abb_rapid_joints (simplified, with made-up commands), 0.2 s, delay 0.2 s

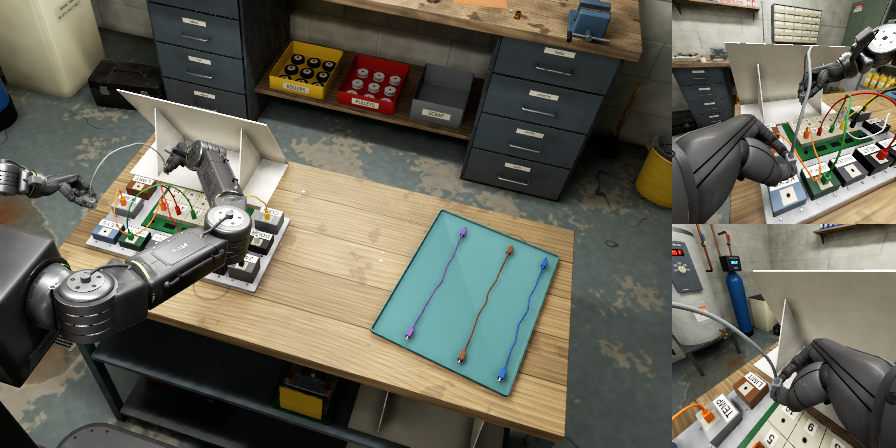R joints 73 26 -83 65 107 -36 16, 639 -6 145, -23 63 -75, 94 34 0, 1, tips 13 30 104, 14 49 105, 6 38 53, -8 36 47, -19 35 43. L joints 74 65 -98 127 32 -31 105, 463 108 145, 0 -67 -74, -100 0 0, 1, tips 12 -30 105, 13 -49 106, 6 -38 53, -8 -36 47, -18 -35 43. Torso joints 794. Base. Camera -340 -719 1214, 65 17 -74, 30 -95 5
T_ROB_R: MoveAbsJ [72.8,26.0,-82.9,65.4,107.2,-35.7,16.5], v10, fine, tool0;
T_ROB_R: g_MoveTo 1.1;
T_ROB_R: Set_thumb [12.8,29.7,104.1];
T_ROB_R: Set_index [13.6,49.1,105.2];
T_ROB_R: Set_middle [5.9,37.8,52.9];
T_ROB_R: Set_ring [-8.5,36.3,47.2];
T_ROB_R: Set_little [-18.5,34.6,43.2];
T_ROB_L: MoveAbsJ [74.3,65.1,-98.5,126.9,32.1,-30.5,105.0], v10, fine, tool0;
T_ROB_L: g_MoveTo 0.7;
T_ROB_L: Set_thumb [12.4,-30.1,104.5];
T_ROB_L: Set_index [13.1,-49.3,105.6];
T_ROB_L: Set_middle [5.8,-37.6,53.0];
T_ROB_L: Set_ring [-8.4,-36.0,47.0];
T_ROB_L: Set_little [-18.5,-34.8,42.9];
Set_torso [794.4];
Set_base [0.0,0.0,0.0];

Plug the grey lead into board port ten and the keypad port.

T_ROB_R: MoveAbsJ [71.3,25.3,-82.3,63.8,107.6,-35.4,14.4], v40, fine, tool0;
T_ROB_R: g_MoveTo 0.4;
T_ROB_R: Set_thumb [13.8,40.0,99.9];
T_ROB_R: Set_index [15.2,38.3,101.3];
T_ROB_R: Set_middle [5.8,37.8,53.5];
T_ROB_R: Set_ring [-9.0,36.0,47.7];
T_ROB_R: Set_little [-17.5,34.5,43.6];
T_ROB_L: MoveAbsJ [71.8,64.2,-97.9,125.7,29.3,-29.9,106.1], v50, fine, tool0;
T_ROB_L: g_MoveTo 0.0;
T_ROB_L: Set_thumb [14.2,-43.0,100.4];
T_ROB_L: Set_index [15.0,-36.1,100.7];
T_ROB_L: Set_middle [5.7,-37.5,53.5];
T_ROB_L: Set_ring [-8.5,-36.4,47.4];
T_ROB_L: Set_little [-17.4,-34.0,43.6];
Set_base [0.0,0.1,0.0];
